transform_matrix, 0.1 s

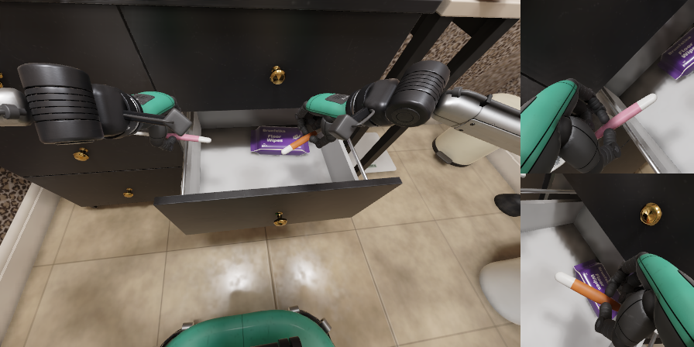R 582 -182 630, 4 3 -100, 89 45 5, 2, tips 17 33 107, 19 56 108, 6 44 67, -10 42 59, -21 40 54. L 593 112 638, 9 -1 -100, -97 22 -9, 2, tips 19 -34 107, 19 -56 108, 7 -45 63, -10 -43 56, -22 -41 51. Base. Head -8 30. Camera 300 -13 974, 49 -12 -86, -12 -99 7
right matrix: -0.455 0.890 0.041 0.582 0.891 0.454 0.030 -0.182 0.008 0.050 -0.999 0.630; gripper: 0.002; thumb: 0.017 0.033 0.107; index: 0.019 0.056 0.108; middle: 0.006 0.044 0.067; ring: -0.010 0.042 0.059; little: -0.021 0.040 0.054
left matrix: -0.224 -0.970 0.090 0.593 -0.975 0.223 -0.015 0.112 -0.006 -0.091 -0.996 0.638; gripper: 0.002; thumb: 0.019 -0.034 0.107; index: 0.019 -0.056 0.108; middle: 0.007 -0.045 0.063; ring: -0.010 -0.043 0.056; little: -0.022 -0.041 0.051
base: 0.000 0.000 0.000
head: -0.139 0.523

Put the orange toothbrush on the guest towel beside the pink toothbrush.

right matrix: -0.334 0.941 0.054 0.587 0.942 0.333 0.031 -0.174 0.011 0.062 -0.998 0.630; gripper: 0.000; thumb: 0.018 0.036 0.106; index: 0.019 0.053 0.106
left matrix: -0.198 -0.976 0.090 0.594 -0.980 0.198 -0.012 0.114 -0.006 -0.091 -0.996 0.640; gripper: 0.000; thumb: 0.019 -0.038 0.105; index: 0.020 -0.050 0.104; little: -0.021 -0.041 0.051
